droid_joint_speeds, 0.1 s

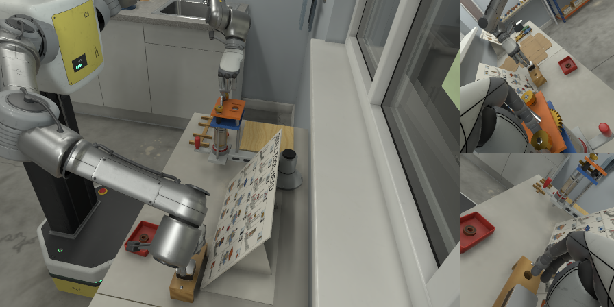R joints 67 69 -86 59 142 -73 -102, 619 -497 122, 0 0 -100, -2 100 0, 58, tips 13 14 134, 25 88 136, 7 88 135, -11 43 72. L joints 101 54 -97 109 120 -36 -28, 596 42 288, 1 0 -100, -4 100 0, 11, tips 16 -32 134, 16 -70 135, 7 -48 68, -11 -47 60. Torso joints 728. Base. Camera 779 -954 816, -12 78 -61, 98 19 5

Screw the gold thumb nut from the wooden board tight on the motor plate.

[0.01, 0.01, 0.00, 0.02, 0.00, 0.01, 0.01, 0.44, 0.000, 0.000, 0.000, 0.000, 0.000, 0.000, 0.000, 0.000, 0.000, 0.000, 0.000, 0.000, -0.39, -0.49, 0.72, -1.01, 0.70, -1.72, -2.22, 1.00, 0.000, 0.000, 0.000, 0.000, 0.000, 0.000, 0.000, 0.000, 0.000, 0.000, 0.000, 0.000, -0.001, 0.000, 0.000, 0.00]
